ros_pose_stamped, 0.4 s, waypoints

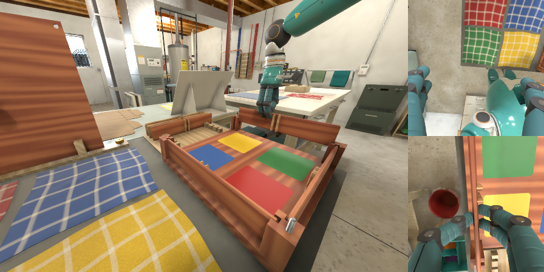R 374 -541 124, -9 5 -99, 3 100 5, 2, tips 0 -10 144, 12 9 146, -12 9 146. L 333 286 525, 0 0 -100, 0 -100 0, 126, tips 0 75 145, 12 -74 147, -12 -74 147. Base. Head -42 25. Camera 176 -62 255, 67 -61 -42, -67 -74 0
right_pose: {position: {x: 0.3743, y: -0.5411, z: 0.1245}, orientation: {x: -0.016, y: -0.999, z: -0.024, w: 0.046}}
right_gripper: {position: 0.0020}
right_thumb: {thumb_x: 0.0000, thumb_y: -0.0103, thumb_z: 0.1444}
right_index: {index_x: 0.0115, index_y: 0.0088, index_z: 0.1462}
right_middle: {middle_x: -0.0115, middle_y: 0.0087, middle_z: 0.1457}
left_pose: {position: {x: 0.3334, y: 0.2858, z: 0.5255}, orientation: {x: -1.000, y: 0.001, z: 0.001, w: 0.001}}
left_gripper: {position: 0.1261}
left_thumb: {thumb_x: 0.0000, thumb_y: 0.0751, thumb_z: 0.1454}
left_index: {index_x: 0.0115, index_y: -0.0741, index_z: 0.1465}
left_middle: {middle_x: -0.0115, middle_y: -0.0741, middle_z: 0.1465}
base: {forward: 0.0000, left: 0.0000, turn_left: 0.000}
head: {pan: -0.731, tilt: 0.435}

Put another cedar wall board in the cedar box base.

right_pose: {position: {x: 0.3733, y: -0.5407, z: 0.1138}, orientation: {x: -0.016, y: -0.998, z: -0.024, w: 0.047}}
right_gripper: {position: 0.0000}
right_thumb: {thumb_x: 0.0000, thumb_y: 0.0116, thumb_z: 0.1323}
right_index: {index_x: 0.0115, index_y: -0.0089, index_z: 0.1376}
right_middle: {middle_x: -0.0115, middle_y: -0.0068, middle_z: 0.1385}
left_pose: {position: {x: 0.3335, y: 0.2859, z: 0.5254}, orientation: {x: -1.000, y: 0.001, z: 0.001, w: 0.001}}
base: {forward: -0.0001, left: 0.0001, turn_left: 0.000}
